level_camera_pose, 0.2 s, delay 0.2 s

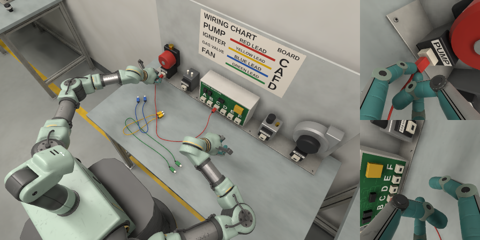R 164 886 430, 60 67 43, -55 74 -38, 35, tips 0 28 102, 21 12 147, -21 12 147. L -152 969 894, 44 69 57, 47 -72 51, 21, tips 0 -28 101, 9 -9 146, -10 -10 146. Base. Camera 1896, -3 85 52, 100 3 0
R541722357560567543445574462035t500500500i500500500m500500500 L462742473544569557547428551021t500500500i500500500m500500500 B500500500

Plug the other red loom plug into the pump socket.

R541722358560567543445574461035t500500499i500500501m501500500 L462743474545568558546427550004t500501499i488509493m514511491
